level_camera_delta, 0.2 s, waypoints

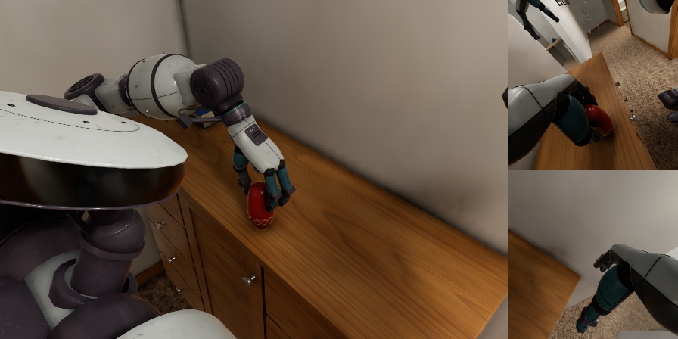R 365 344 316, 0 100 0, 72 0 69, 119, tips 21 -13 152, 30 130 154, 6 130 155. L -9 528 571, 0 100 0, -78 0 63, 47, tips 21 -24 153, 34 -91 154, 8 -90 154. Base. Camera 608, -3 62 78, 100 4 0

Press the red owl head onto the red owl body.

R501500501500500500500 L500514501500500500485t502465490i498517496m500518494 B500500500
